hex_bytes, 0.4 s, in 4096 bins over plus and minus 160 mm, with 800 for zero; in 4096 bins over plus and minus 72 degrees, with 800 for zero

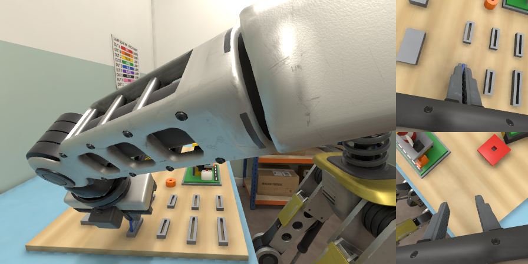R 35 149 773, -27 87 -42, -84 0 54, 42. L -121 227 320, 3 79 61, 100 0 -5, 3. Base. Camera 274, 0 22 98, 100 0 0

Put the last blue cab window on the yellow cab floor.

8008008008008008009D280E8097EC800800800FFF800800800
